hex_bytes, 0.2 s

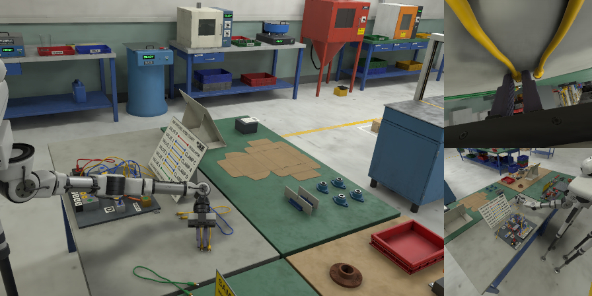R -26 988 1200, 6 61 -79, 100 0 8, 13. Base. Camera 1003, 2 43 90, 100 -5 0

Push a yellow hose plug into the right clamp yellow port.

77E8097AD800800800FEC800800800
